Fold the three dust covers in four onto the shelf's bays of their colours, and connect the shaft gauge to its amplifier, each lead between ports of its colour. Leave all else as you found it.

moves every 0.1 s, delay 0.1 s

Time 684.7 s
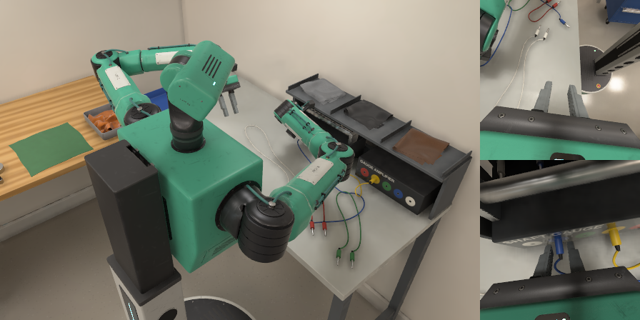C540 R565752589546580539564500423026e568694479 L493709564530581449414500449029e384671580

R498497497
R496493494
R492487491
R489482489
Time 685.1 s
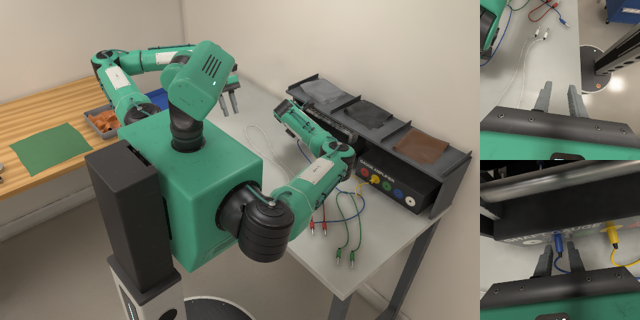C540 R564750588546580538564500423026e568694478 L493710564530581449414499449029e384671580

R488480487
R489482487
R490486490
R493490493
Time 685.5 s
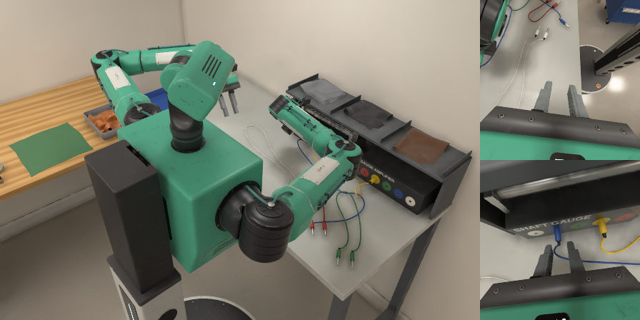C540 R559743583546580539564500423026e572691476 L493710564530581449414500449029e384671580

hold
hold
hold
B500496500
R500498498 B500484499
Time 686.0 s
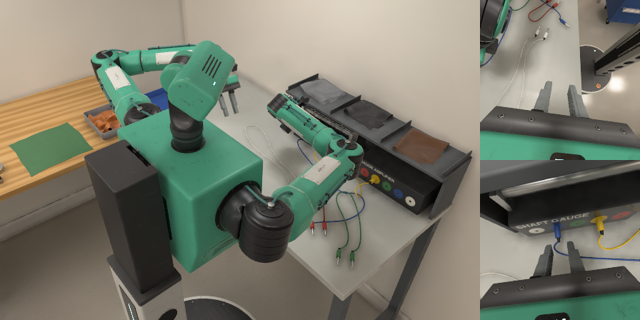C540 R558741582546580538564500423026e573690476 L493710564530581449414500449029e384671581

B500467498
B500455497
B499451497
B499456497
